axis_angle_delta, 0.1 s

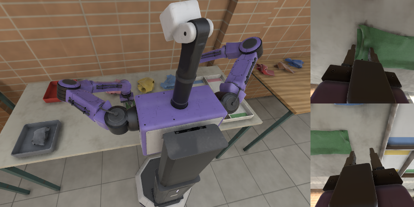R 442 -216 943, 0 0 -100, 15 -99 0, 44. L 429 203 822, 0 0 -100, -2 -100 0, 40. Base. Camera -283 189 1667, 63 -17 -76, -23 -97 3

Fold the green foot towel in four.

right position: 0.0 0.0 0.0
left position: 0.1 -0.5 1.8; rotation: 0.83 -0.55 -0.05 0.1
base: 0.0 0.0 0.0
